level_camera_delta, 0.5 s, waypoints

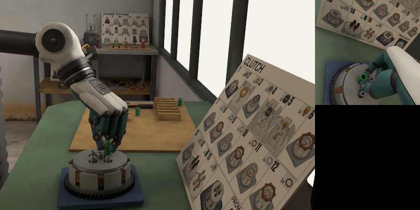R -89 286 689, -2 100 -2, 94 1 -34, 2, tips 14 34 124, 16 58 126, 7 44 66, -10 42 58, -21 41 53. Base. Camera 1175, 1 28 96, 100 -4 0

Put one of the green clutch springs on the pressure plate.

R502502502500500500498t503508498i501493498m500500499r500501499l500500499 B500500500
